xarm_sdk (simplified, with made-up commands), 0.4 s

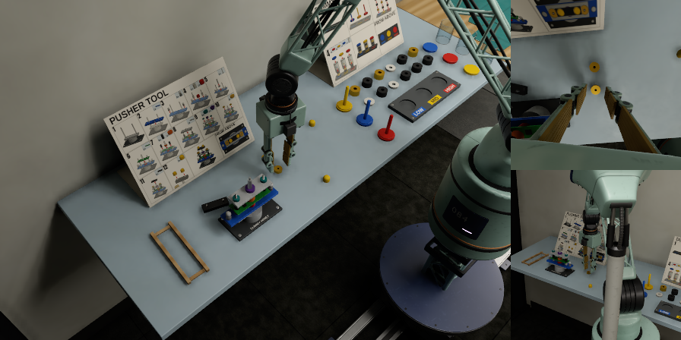R 475 -488 49, 0 0 -100, -97 23 0, 48. Base. Camera 1187 209 1197, -42 -48 -77, -75 66 0
arm.set_servo_cartesian([474.6, -488.5, 49.3, 179.8, 0.0, -103.1])
arm.set_gripper_position(233)
base.move(0.0, 0.0, 0.0)

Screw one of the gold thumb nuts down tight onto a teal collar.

arm.set_servo_cartesian([474.7, -486.3, 26.7, 179.9, 0.0, -103.1])
base.move(0.1, 0.0, 0.0)
